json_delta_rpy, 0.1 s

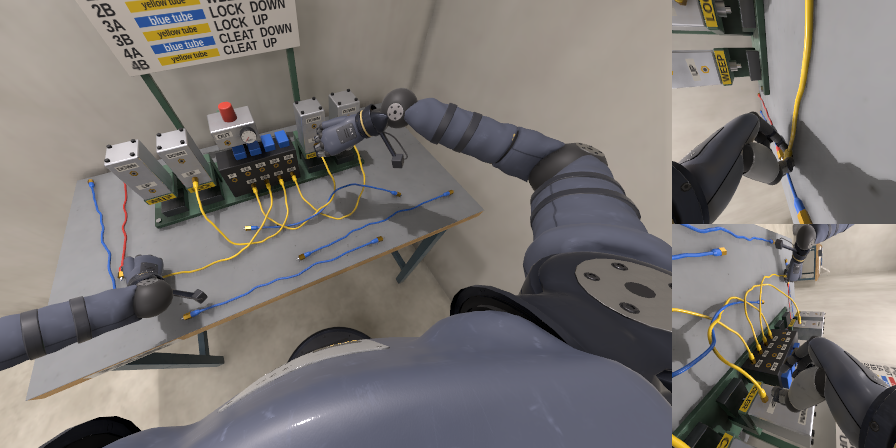R 593 -146 188, 69 16 -71, -23 97 -1, 13, tips 15 27 124, 15 66 125, 6 44 74, -10 40 66, -21 39 59. L 451 421 12, 10 76 -64, -99 13 0, 2, tips 15 -35 123, 16 -59 124, 7 -44 63, -10 -41 57, -21 -41 52. Base. Camera 116 -21 601, 50 -16 -85, -30 -95 0

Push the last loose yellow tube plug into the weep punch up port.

{"left": {"position": {"x": -0.4, "y": -1.0, "z": 5.3}, "grip": 0.00}}
